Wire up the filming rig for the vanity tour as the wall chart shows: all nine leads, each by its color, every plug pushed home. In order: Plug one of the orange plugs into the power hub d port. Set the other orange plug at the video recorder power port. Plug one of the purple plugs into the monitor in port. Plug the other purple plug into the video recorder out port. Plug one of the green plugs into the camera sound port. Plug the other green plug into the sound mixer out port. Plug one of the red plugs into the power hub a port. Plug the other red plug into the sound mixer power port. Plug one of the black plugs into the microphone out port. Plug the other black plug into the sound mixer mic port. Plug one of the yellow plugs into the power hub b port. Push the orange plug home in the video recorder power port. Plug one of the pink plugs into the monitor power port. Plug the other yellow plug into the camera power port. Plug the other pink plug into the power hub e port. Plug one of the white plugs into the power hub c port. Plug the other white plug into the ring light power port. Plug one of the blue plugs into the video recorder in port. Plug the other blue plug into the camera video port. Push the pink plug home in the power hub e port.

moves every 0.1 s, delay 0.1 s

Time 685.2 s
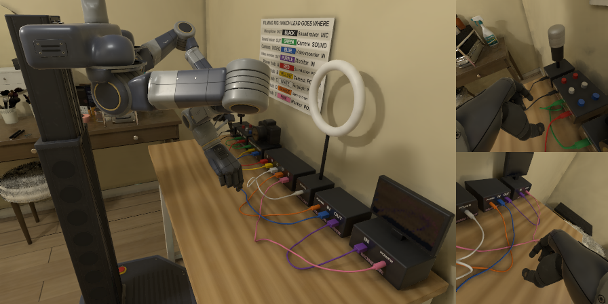C525 R504614438516598513561501421014t515527625i515567625m507544574r490540566l479539559e508530394 L500609562532594512538499407032t515486625i515421625m506457574r490460566l478460559e452514573

R507499506501502499500
R510499508501502499500
R514499512501503498500
R518500516501504498500
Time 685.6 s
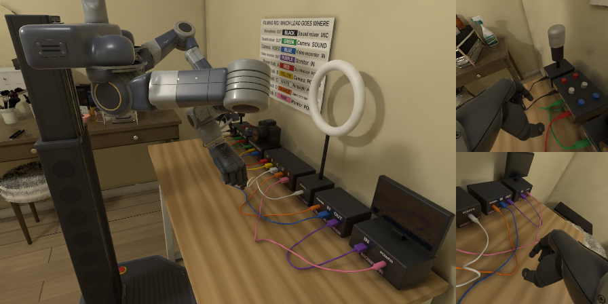C525 R509614442518597513558500418014t515527625i515567625m507544574r490540566l479539559e509531396 L500609562532594512538499407032t515486625i515421625m506457574r490460566l478460559e452514573

R523500520502505497500
R527499523502506497500
R531499525502507496500
R533501526502507496500e504509520
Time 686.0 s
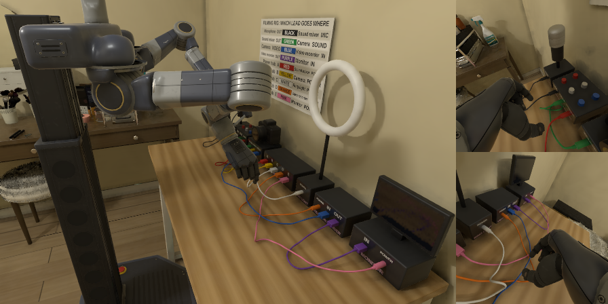C525 R521614452524596514550500413014t515527625i515567625m507544574r490540566l479539559e510532404 L500609562532594512538499407032t515486625i515421625m506457574r490460566l478460559e452514573

R533502527502506496500
R532504528502505496500
R530507526502504496500
R526510522502504497500
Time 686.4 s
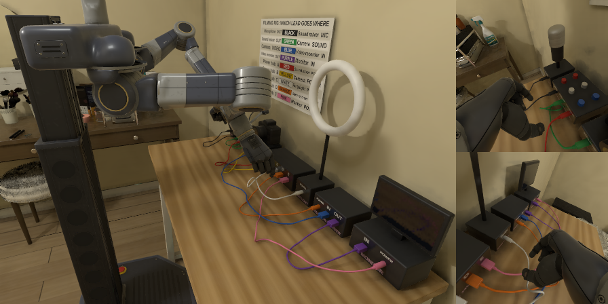C525 R536617465530594514542500409014t515527625i515567625m507544574r490540566l479539559e512537414 L500609562532594512538499407032t515486625i515421625m506457574r490460566l478460559e452514573

R522511519502503498500
R518510517501502498500
R514508513501502498500
R510506510501502498500
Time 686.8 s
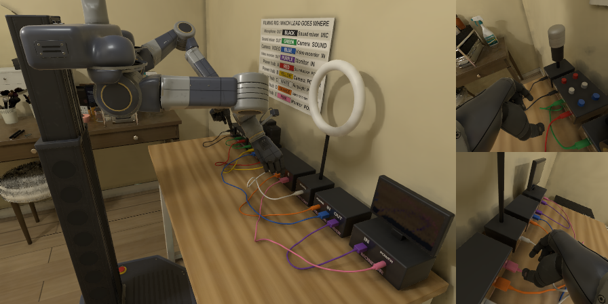C525 R545621472533593514538500408014t515527625i515567625m507544574r490540566l479539559e511541423 L500609562532594512538499407032t515486625i515421625m506457574r490460566l478460559e452514573

R506504506
R504502503
R502501501
R500500500
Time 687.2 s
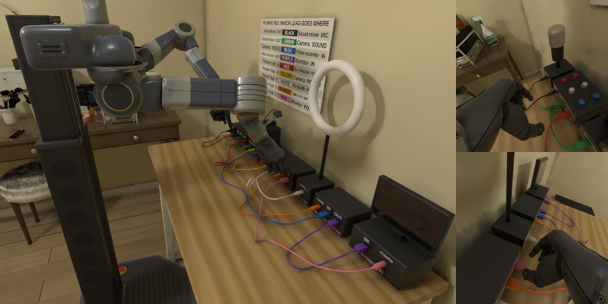C525 R548623475534593514537500407014t515527625i515567625m507544574r490540566l479539559e511542425 L500609562532594512538499407032t515486625i515421625m506457574r490460566l478460559e452514573

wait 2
R500501499
R501503500
R502508501
R503512501
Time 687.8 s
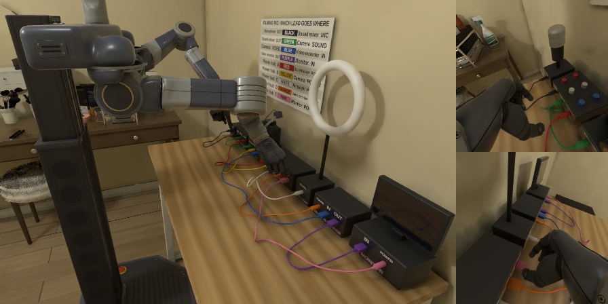C525 R548624475534593514538500407014t515527625i515567625m507544574r490540566l479539559e511544426 L500609562532594512538499407032t515486625i515421625m506457574r490460566l478460559e452514573

R504513500
R503512500
R501509500
R500506500
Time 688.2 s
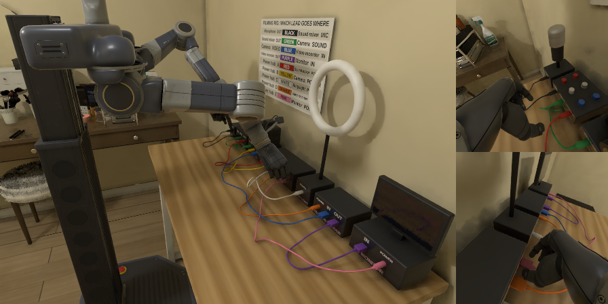C525 R550630475534593514537500407014t515527625i515567625m507544574r490540566l479539559e510547428 L500609562532594512538499407032t515486625i515421625m506457574r490460566l478460559e452514573

hold
hold
hold
Rt500506499i501496500
hold
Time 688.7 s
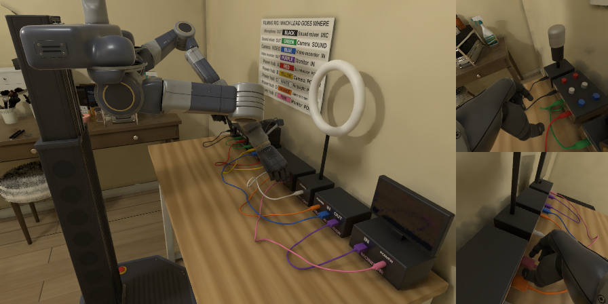C525 R550631475534593514538500407013t515527625i515567625m507544574r490540566l479539559e510547428 L500609562532594512538499407032t515486625i515421625m506457574r490460566l478460559e452514573

Ri500496500
Rt500499500i500496500
Ri500496500
Rt500505499i500495499
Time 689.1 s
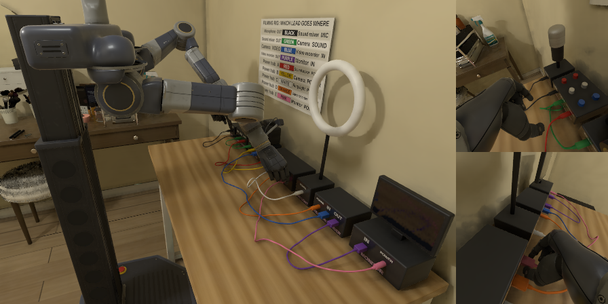C525 R550631476534593514538500407008t515530624i515562626m507544574r490540566l479539559e510547428 L500609562532594512538499407032t515486625i515421625m506457574r490460566l478460559e452514573

Rt501517495i502485494m500500497r500500498l500500498
Rt503528489i505475488r500500497
Rt503530488i505473487m500500497l500500497
Ri505473487m500500497r500500497
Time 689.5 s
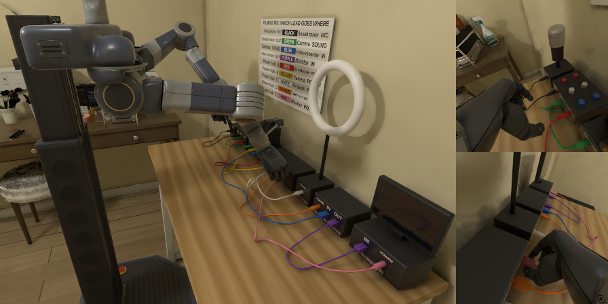C525 R550631476534593514538500407005t515532624i516560625m507544572r490540563l479540557e510548428 L500609562532594512538499407032t515486625i515421625m506457574r490460566l478460559e452514573

Rt503529488m500500497r500500497l501501498
Rm500500497l501501498
Rm500500497r500500497l500501498
hold
Rm500500497r500501497l500500498
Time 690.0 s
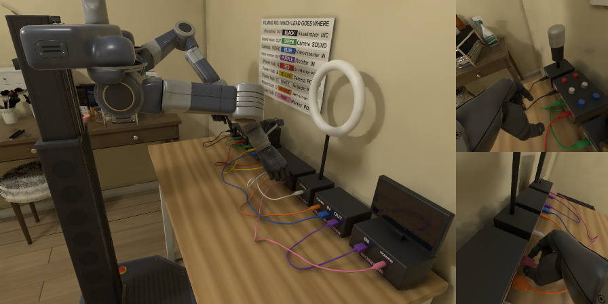C525 R550631475534593514537500407004t515533624i517560625m507544567r490540559l479541554e510548428 L500609562532594512538499407032t515486625i515421625m506457574r490460566l478460559e452514573

R500499500500501500500
R501499500500502500500m500500497r500501498l500501498
R502499501500503499500
R502499502500503499500
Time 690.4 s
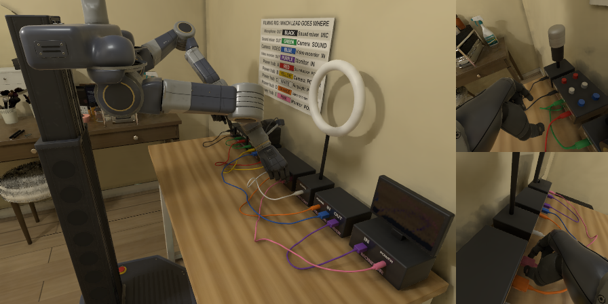C525 R550631476535593513535500406004t514533624i517560625m507544564r490541557l478541552e510548429 L500609562532594512538499407032t515486625i515421625m506457574r490460566l478460559e452514573

R503498503500503500500t506529488m500501499r499501499l500500499
R504498503501502500500
R504498503501502499500
R504499503500502499500
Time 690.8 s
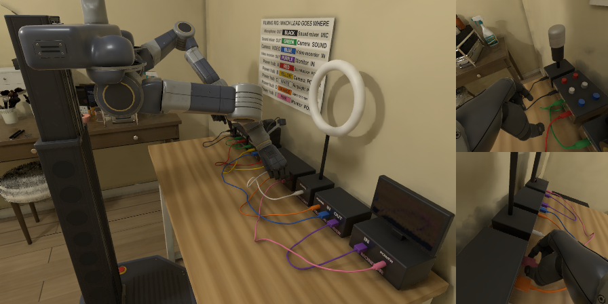C525 R550631476535593511531500405004t513534624i516561625m507545563r490542556l478541551e510549431 L500608562532594512538499407032t515486625i515421625m506457574r490460566l478460559e452515573

R504499503500502499500
hold
Rt509528488r500501500
hold
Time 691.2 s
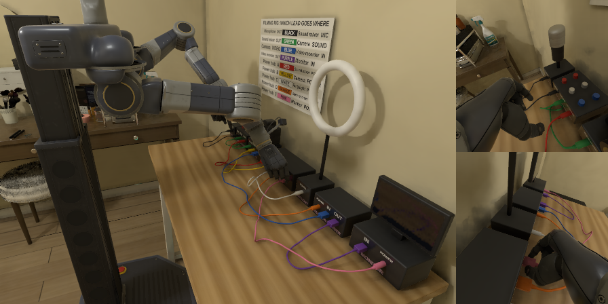C525 R551631476535593510529500404004t512534624i516561625m507545563r490542556l478541551e509549432 L500608562532594512538499407032t515486625i515421625m506457574r490460566l478460559e452515573

R504499502501499499500
hold
hold
R503499501501498499500
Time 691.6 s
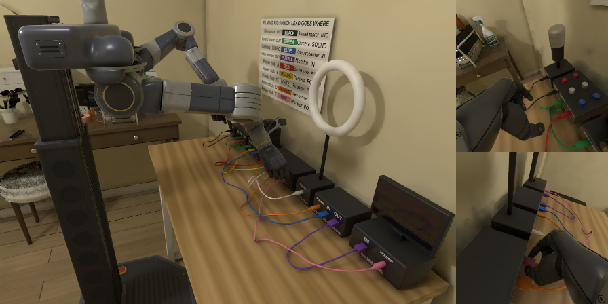C525 R550631476535593511529500404004t513534624i516561625m507545563r490543556l478541551e509549432 L500608562532594512538499407032t515486625i515421625m506457574r490460566l478460559e452515573

R502499500501497499500
R501499499500497499500
R500499498500497499500
R500499498
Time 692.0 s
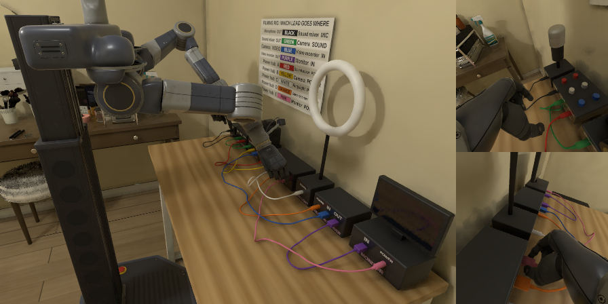C525 R550631476535593512533500406005t515533624i517561625m507545563r490543556l478541551e510548430 L500609562532594512538499407032t515486625i515421625m506457574r490460566l478460559e452515573

R500499499
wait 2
Rt503515495i501485495
Rt499500500i500499500
Rt500499500i500501500
Rt501498500i501503500
Rt501497500i501503500
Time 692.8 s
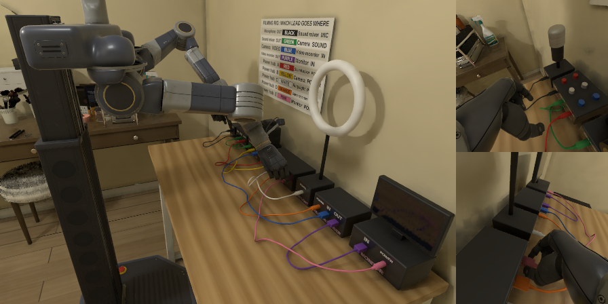C525 R550631476535593512533500406008t514531624i516563625m507545563r490543556l478541551e510548430 L500609562532594512538499407032t515486625i515421625m506457574r490460566l478460559e452514573

hold
Ri500501500
Rt500498500i499500500m500499505r500499504l500499503
Ri499501500m500498507
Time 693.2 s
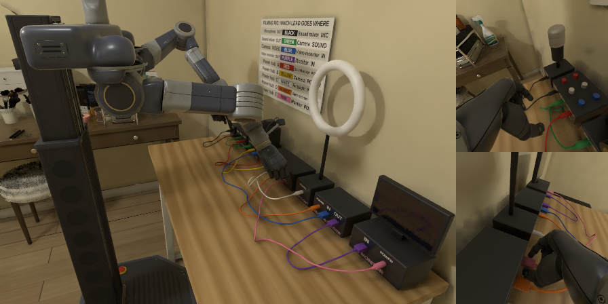C525 R550631476535593512533500406012t515528624i517565625m507545564r490542557l478541552e510548430 L500609562532594512538499407032t515486625i515421625m506457574r490460566l478460559e452514573

Ri499501500m499498507r500497504l501498506
Ri499501500m499500506r500499505
Rm500500502r500499505l501499504
Rm500500502
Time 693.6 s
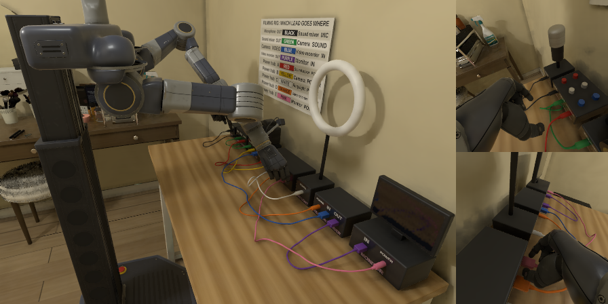C525 R550631476535593512533500406012t515527624i516566625m506543572r490540563l479539558e510548430 L500609562532594512538499407032t515486625i515421625m506457574r490460566l478460559e452514573

Rm500500501
hold
R499497499
R499494499
R497488499m500500501
